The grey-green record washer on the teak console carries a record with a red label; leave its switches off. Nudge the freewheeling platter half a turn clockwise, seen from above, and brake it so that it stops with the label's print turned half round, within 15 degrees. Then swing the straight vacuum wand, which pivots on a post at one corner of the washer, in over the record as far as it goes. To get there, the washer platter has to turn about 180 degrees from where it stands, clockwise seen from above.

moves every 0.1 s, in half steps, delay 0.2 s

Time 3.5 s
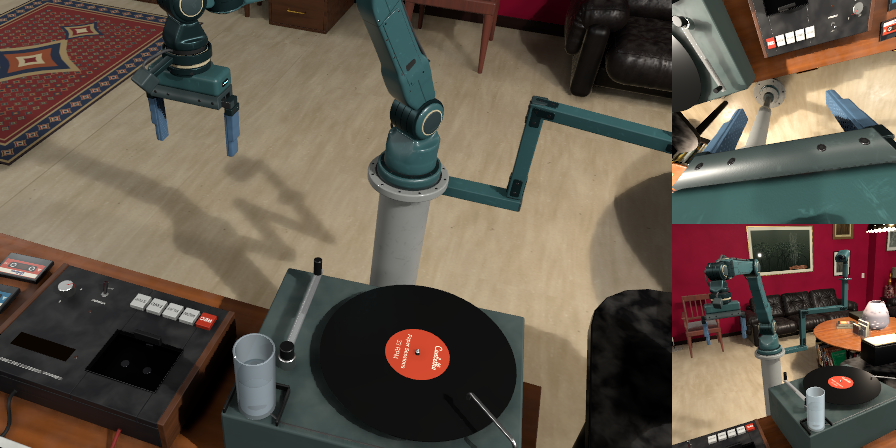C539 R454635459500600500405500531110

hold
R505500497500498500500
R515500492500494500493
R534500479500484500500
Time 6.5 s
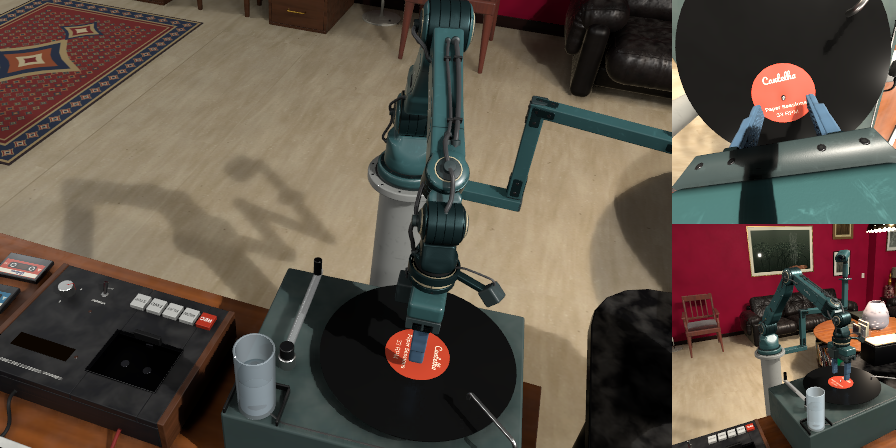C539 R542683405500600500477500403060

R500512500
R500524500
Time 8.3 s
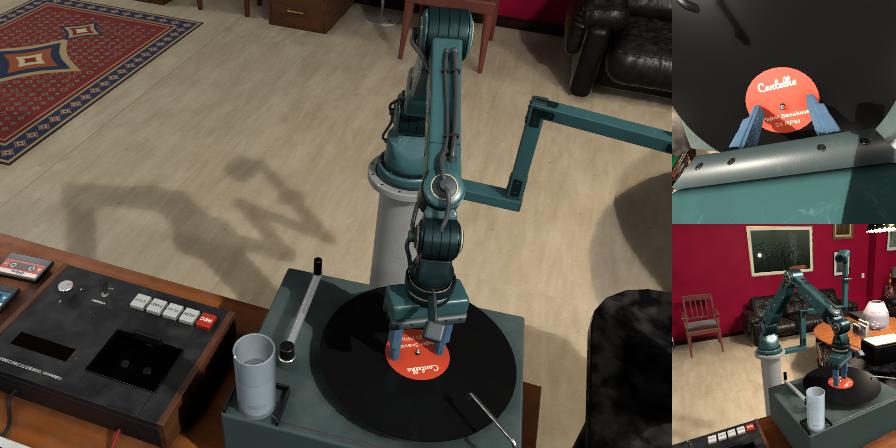C539 R542690405500600500400500499060

R500506500500606500500
R500506500500606500500
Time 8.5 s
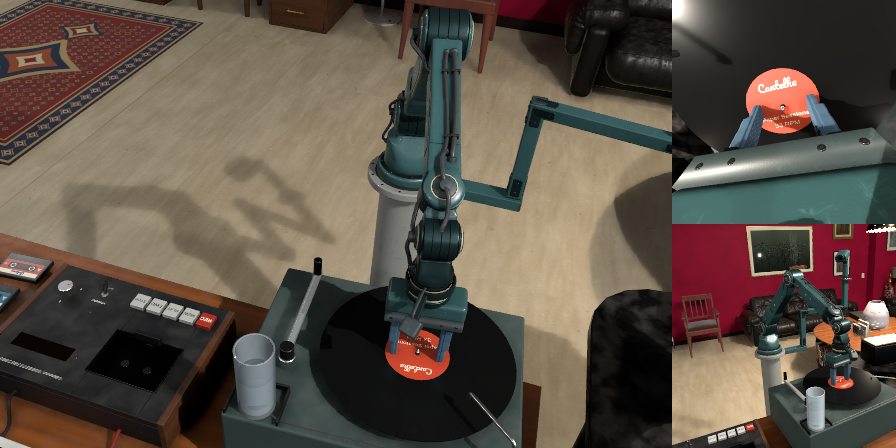C539 R542690405500600500406500534060

R500506500500606500500
R500506500500608500500
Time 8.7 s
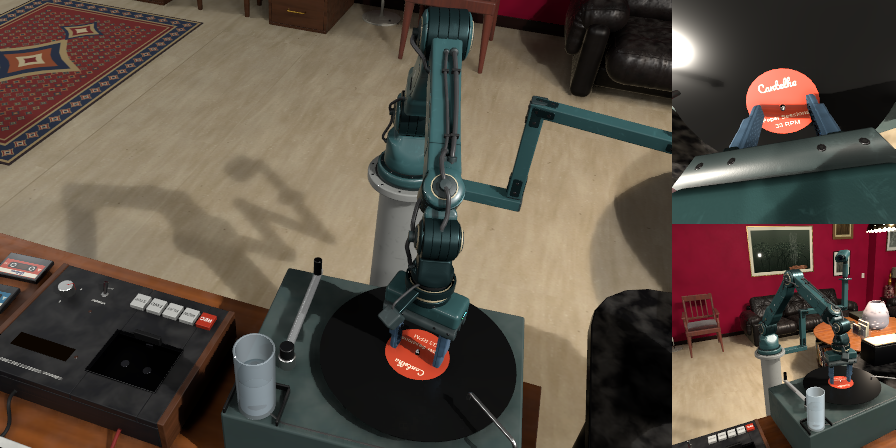C539 R542690405500600500424500564060

R500506500500610500500
R500506500500604500500
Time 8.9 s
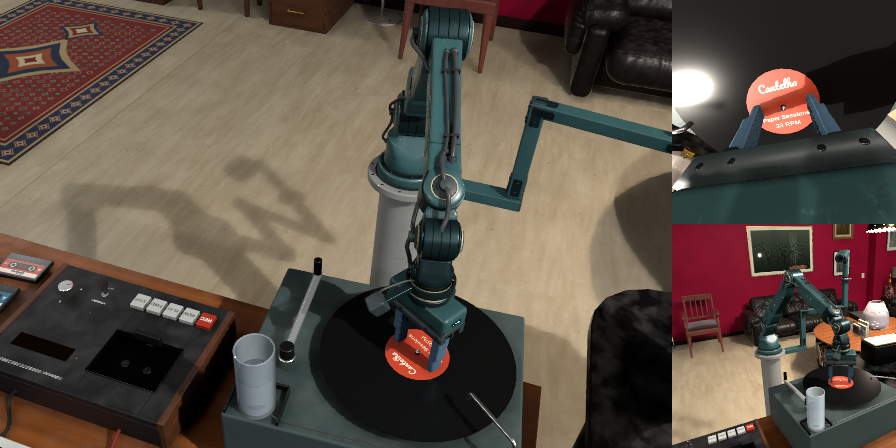C539 R542690405500600500451500587060

R498506499500592500500
R498506499500570500500
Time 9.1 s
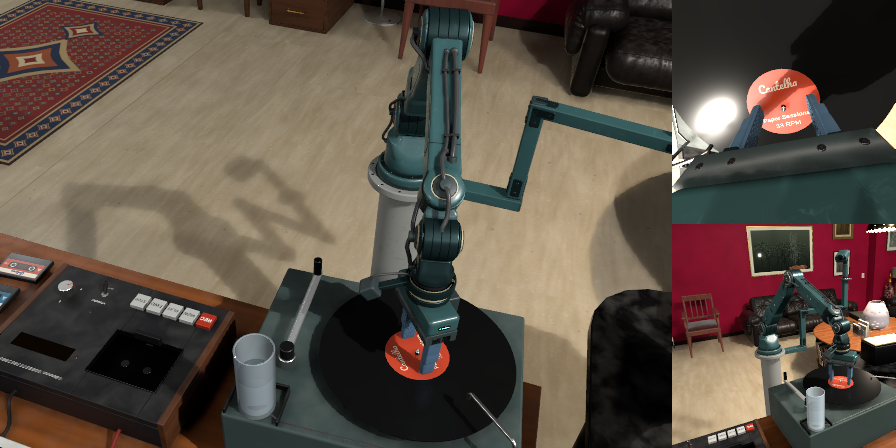C539 R542690406500600500485500599060

R498506499500550500500
R500506500500530500500
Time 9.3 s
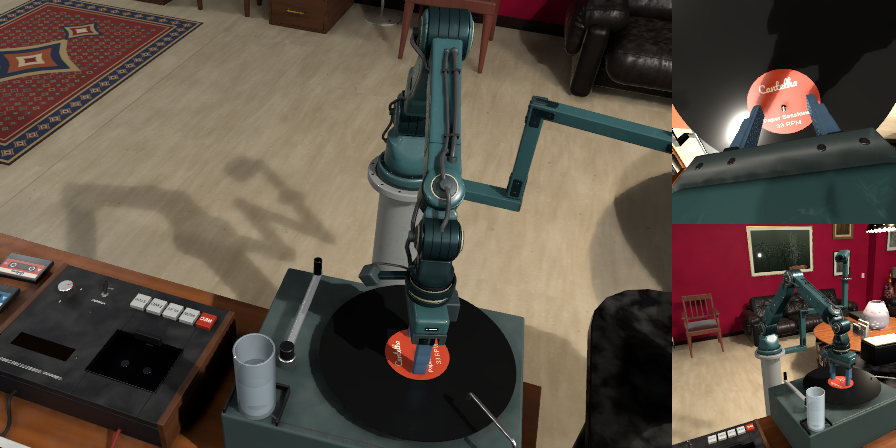C539 R542690405500600500510500599060

hold
hold
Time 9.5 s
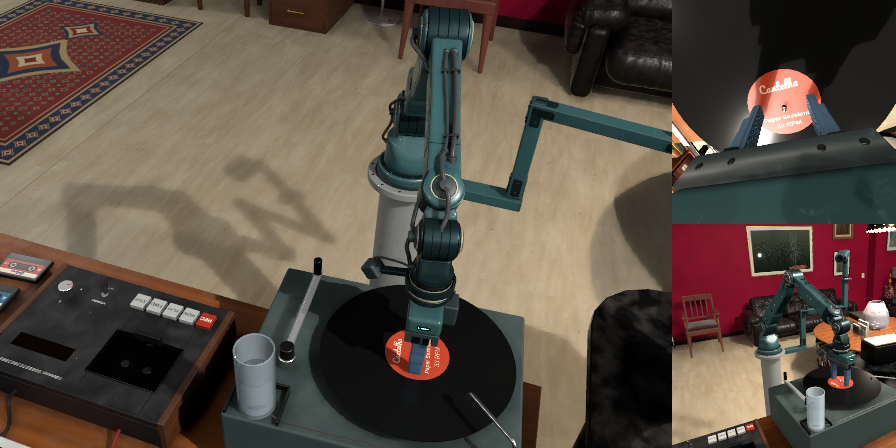C539 R542690405500600500522500598060

R500502500
R500486500
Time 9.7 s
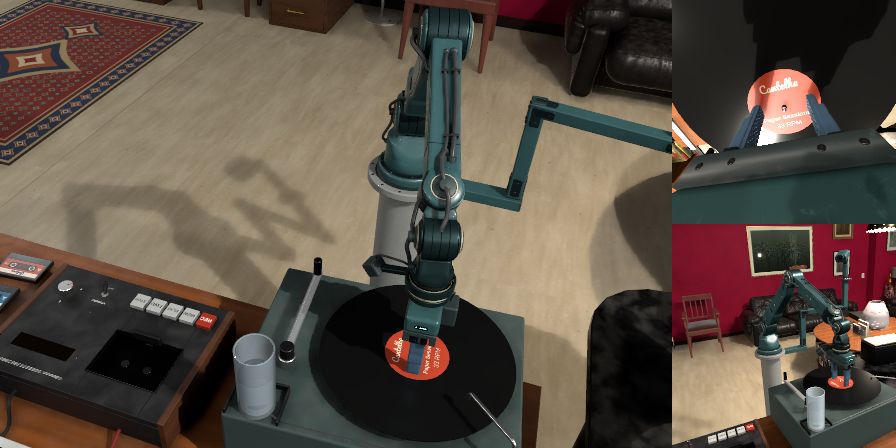C539 R542690405500600500524500597060

R494462505500500500493
R468436528
R440424559500500500484
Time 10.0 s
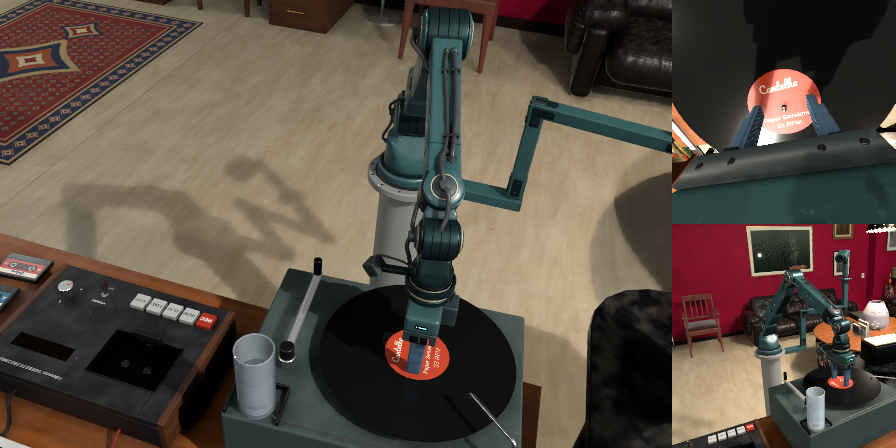C539 R542689406500600500523500597060

R418430581
R410444589500500500496
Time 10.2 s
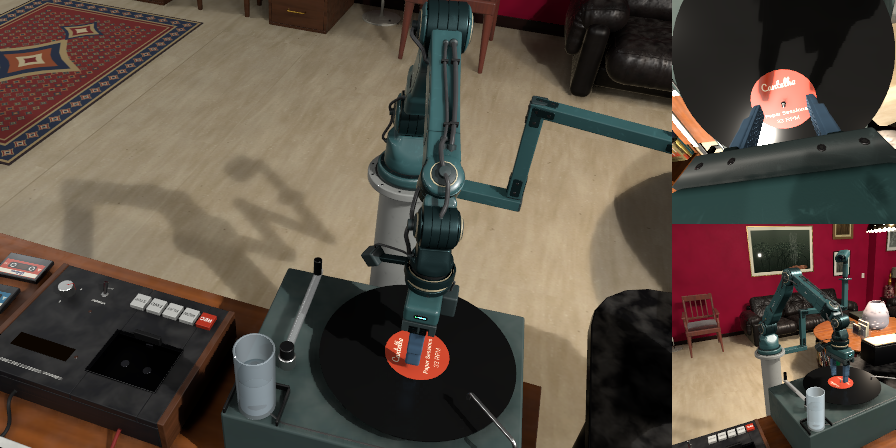C539 R539682409500600500524500597047

R407464591
R404476594
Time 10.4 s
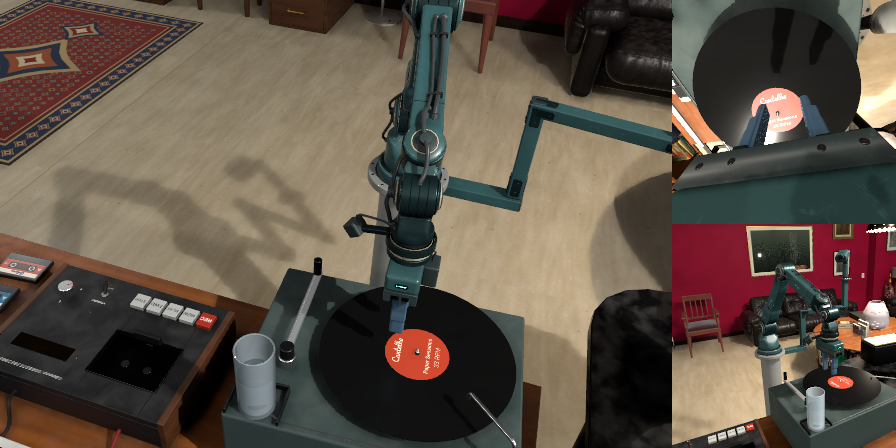C539 R531675417500600500524500597040

R406492592
R410502589
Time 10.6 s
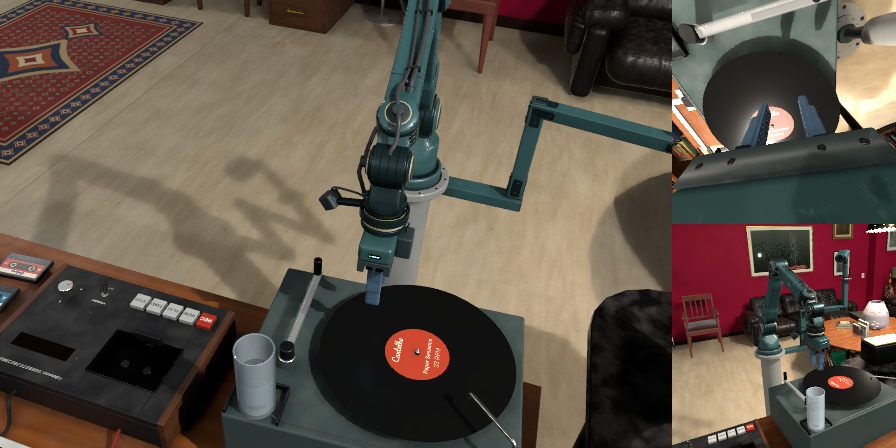C539 R521672426500600499524501597040

R428514572
R449518549
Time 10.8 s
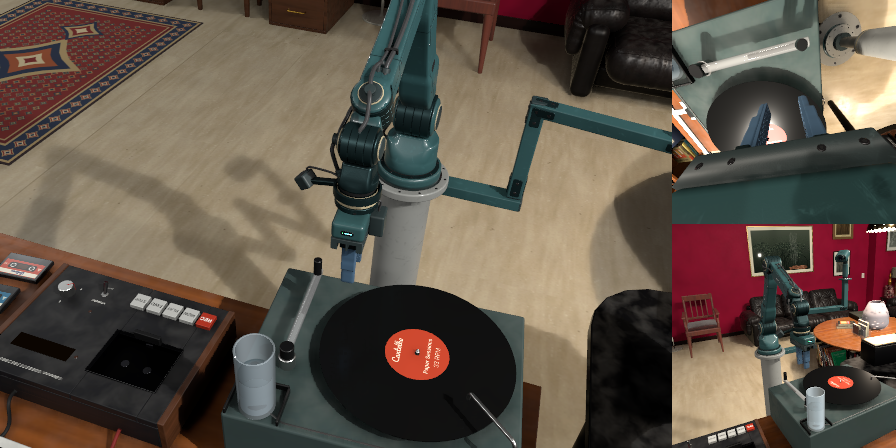C539 R512671435500600499524501597040

R473514525
R491506510
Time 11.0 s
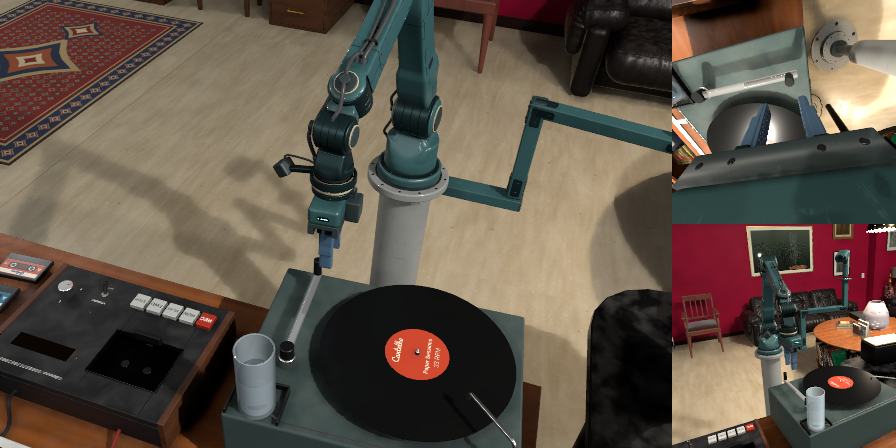C539 R505673442500600499524500597040

hold
hold
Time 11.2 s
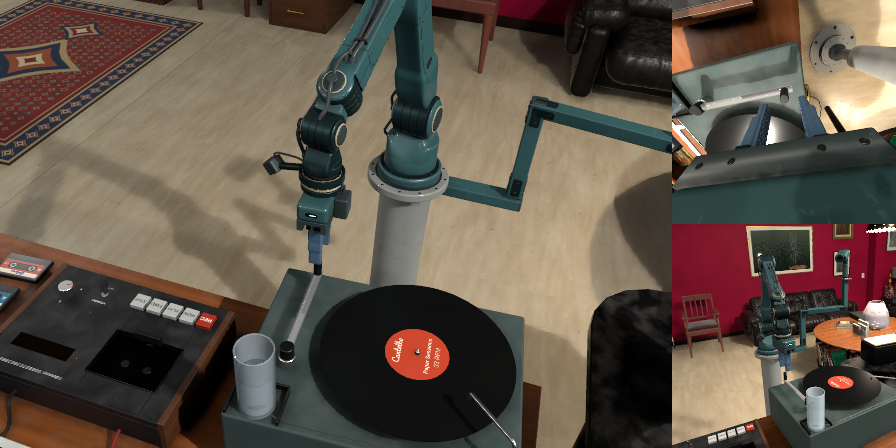C539 R503674444500600500524500597040

hold
R501510498500500500496
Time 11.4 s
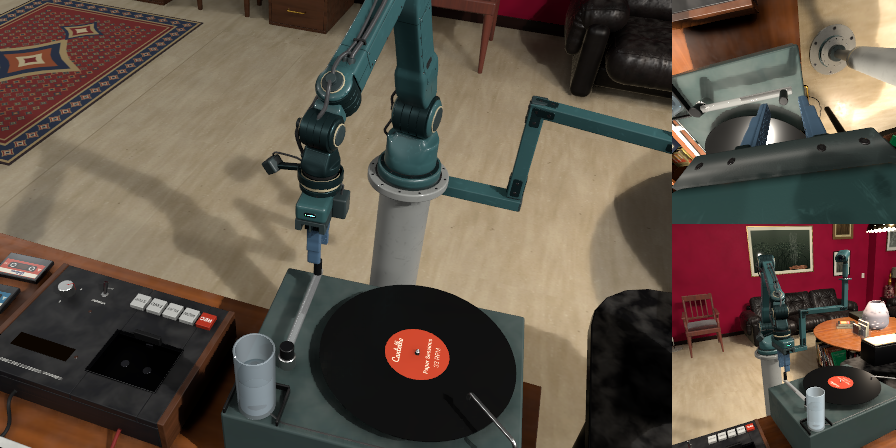C539 R503674444500600500524500597040

R503522497500500500490
R503532497
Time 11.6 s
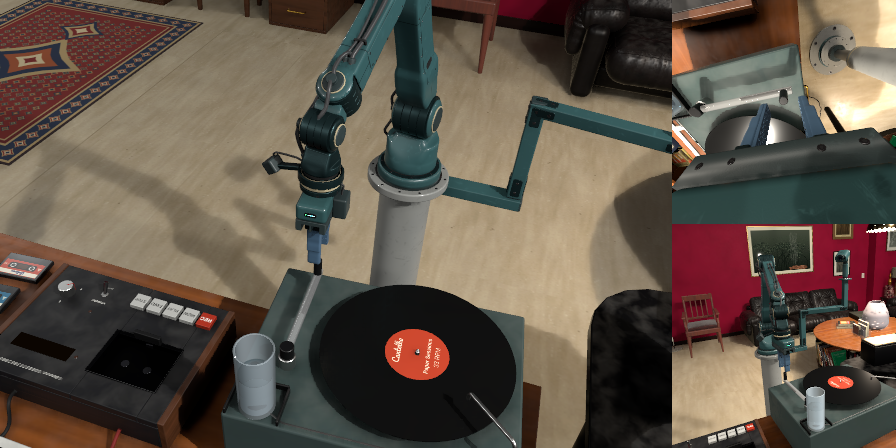C539 R503674444500600500524500597040

R503536499500500500484
R500534500
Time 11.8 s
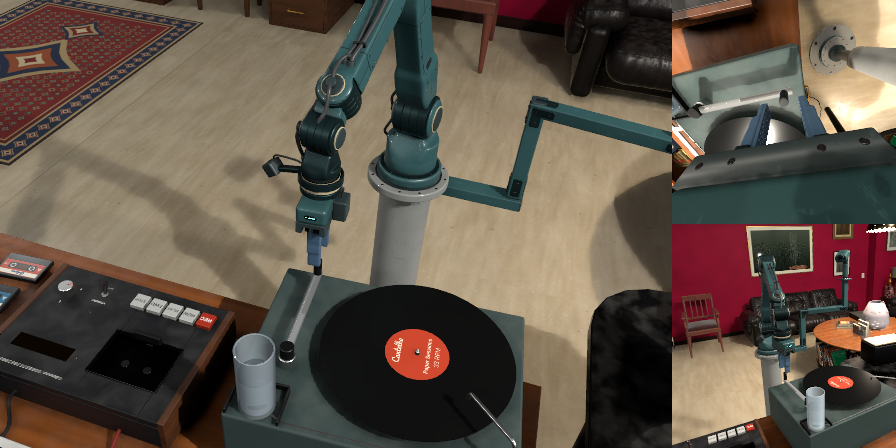C539 R504677443500600500524500597040

R500530500
R500518500
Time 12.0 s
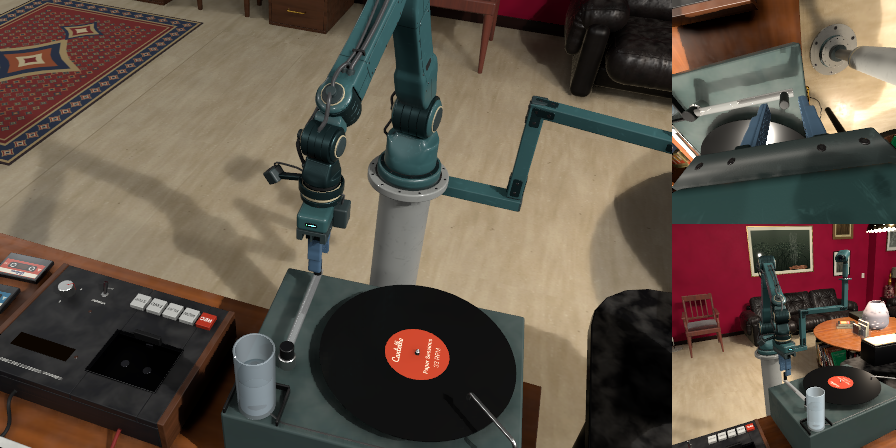C539 R504680443500600500524500597040

hold
hold
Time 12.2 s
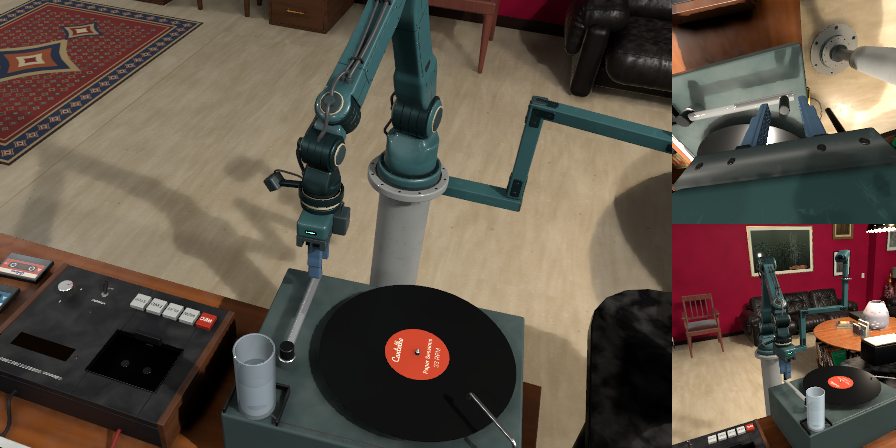C539 R504683443500600500524500597024

R500500500500502500488
hold
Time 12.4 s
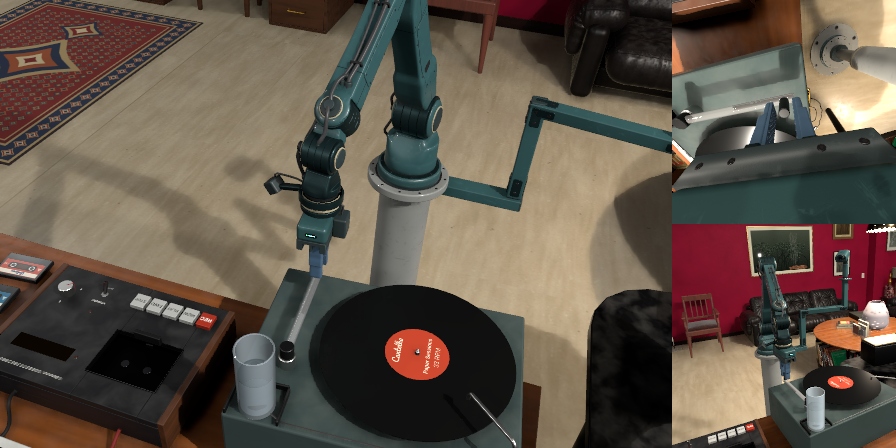C539 R504683443500600500524500597024

R503500499500502500497
R510500495500506500500
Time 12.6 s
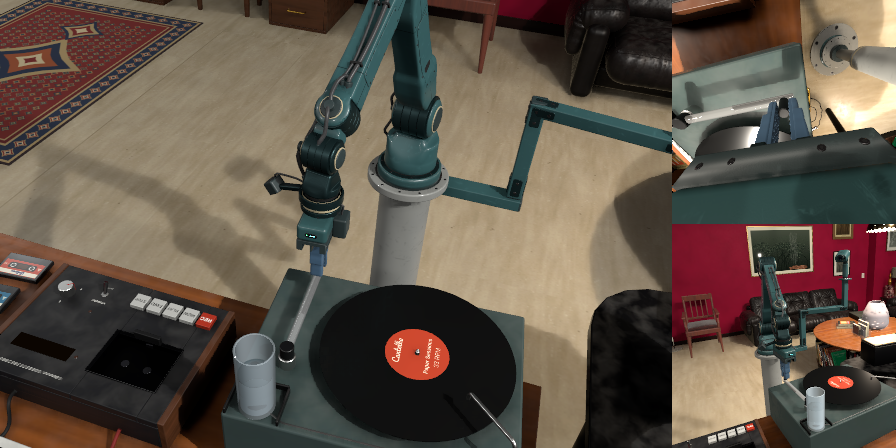C539 R504683443500600500524500597014

R521500492500514500500
R536500484500526500500
